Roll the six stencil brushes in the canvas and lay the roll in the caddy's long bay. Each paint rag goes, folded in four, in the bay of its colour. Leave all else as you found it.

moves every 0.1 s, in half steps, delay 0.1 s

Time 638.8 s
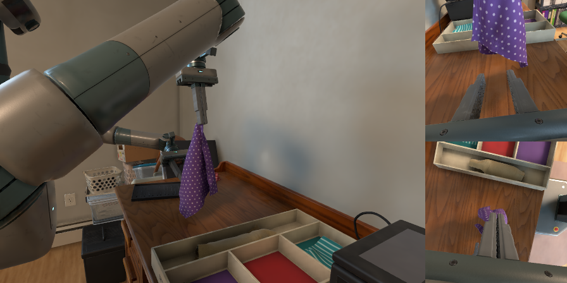C510 R492520444514597478415500447002e498459375 L479579475549541423415500447040e362539518

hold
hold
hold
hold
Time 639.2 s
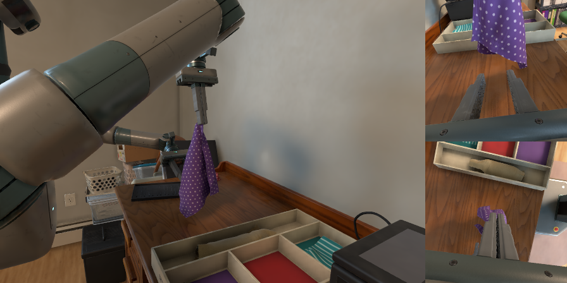C510 R492520444514597478415500447002e498459375 L479579475549541423415500447040e362539518

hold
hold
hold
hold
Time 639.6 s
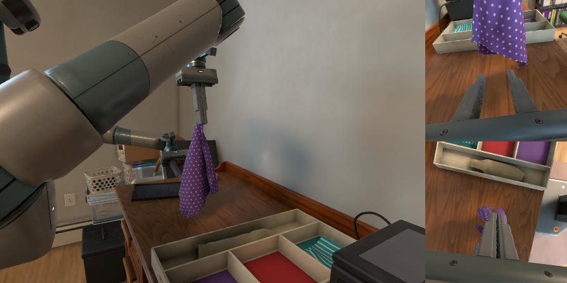C510 R492520444514597478415500447002e498459375 L479579475549541423415500447040e362539518

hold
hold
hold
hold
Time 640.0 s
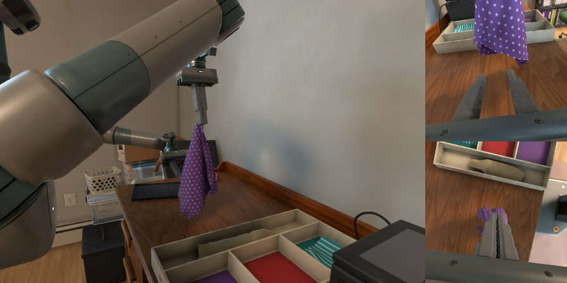C510 R492520444514597478415500447002e498459375 L479579475549541423415500447040e362539518

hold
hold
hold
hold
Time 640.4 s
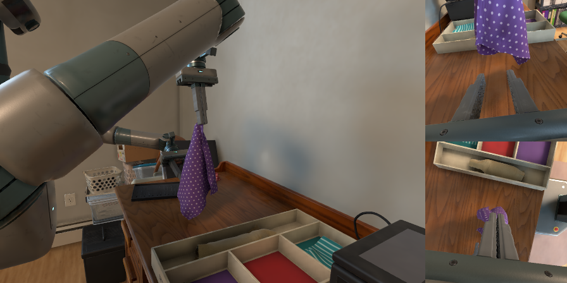C510 R492520444514597478415500447002e498459375 L479579475549541423415500447040e362539518

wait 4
R499498497500496500500
R499496497500490500500
R499496497500482500500 L497498496498500499500
R499496497502476501500 L497496496
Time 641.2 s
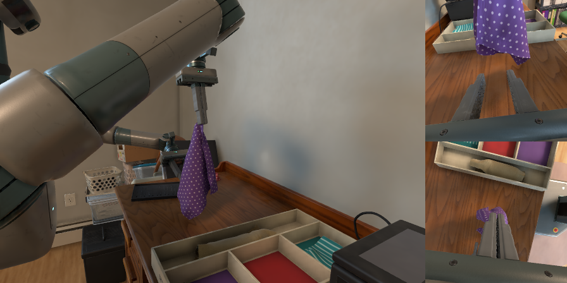C510 R492520444515596478418500443002e498459375 L479579475549541423415500447040e362539518

R499496497501470503500
R500496496501468503500 L497494496
R500496496502466501500 L497494496498500499500
R499496497502466501500
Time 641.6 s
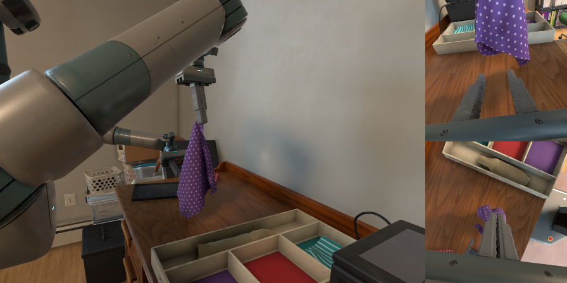C510 R492520444518597482430499429002e500459373 L479579475549540422415500447040e362539518

R499496497502466501500 L498494499
R499494497501466503500 L498494499499500497500
R500494496501466503500
R500496496502464501500 L497496496498500499500
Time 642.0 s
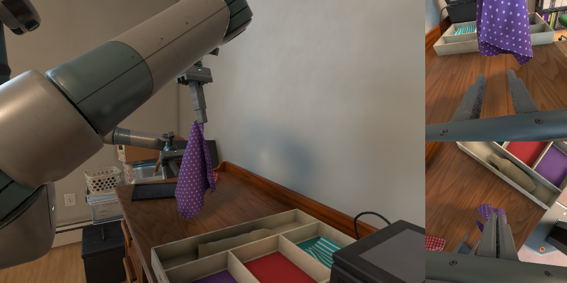C510 R492519445520597487447499415002e503460371 L478578475549539422415500447040e361539518

R499496497502464501500 L497496496
R499496497502466501500 L497496496498500499500
R499496497501466503500 L497496496
R499498497501466503500 L498496499
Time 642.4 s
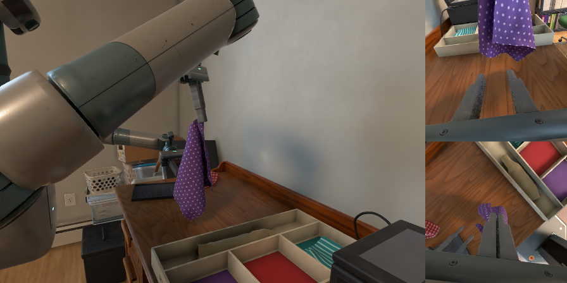C510 R492519444522597492467500406002e505460369 L478578475549538422415500447040e361539518

R499498497499466502500 L498494499498500499500
R501498498499466502500e510506494 L498494499
R499496497501466503500 L496494498498500499500
R501494498501466503500
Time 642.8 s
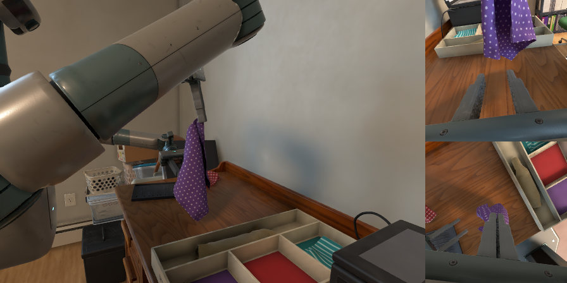C510 R492518445521598497488499401002e508461367 L478577475550537421415500447040e360539518

R501496498500466504500 L497494496498500499500
R501496498500464504500
R501496498501466503500 L498494499
R501496498501466503500 L498494499499500497500
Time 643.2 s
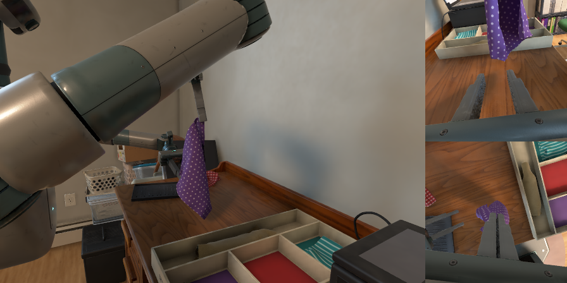C510 R492518445519598502511499401002e511463365 L477576475550535421415500447040e360539518

R501496498499468502500
R501496498499472502500 L497496496498500499500
R501498498499478502500 L499496497
R501500498500484500500 L499496497
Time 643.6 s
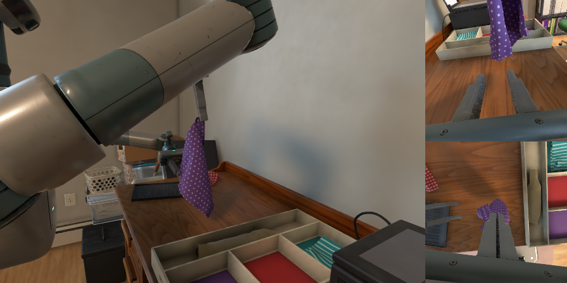C510 R492517445517598505530499404002e513465364 L477576475550534421415500447040e360540517

hold
hold
hold
hold
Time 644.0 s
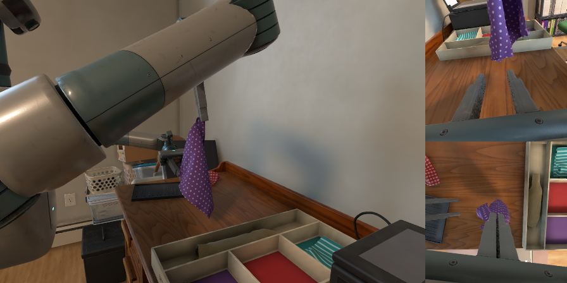C510 R492518445517598506535499406002e513465364 L477576475550534420415500447040e360540517

hold
hold
hold
hold
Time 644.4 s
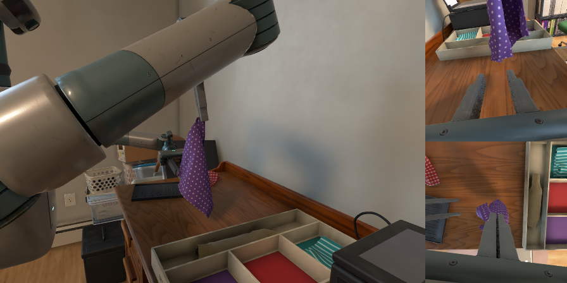C510 R493518445517598506535499406002e513465364 L477576475550534420415500447040e360540517

hold
hold
hold
hold
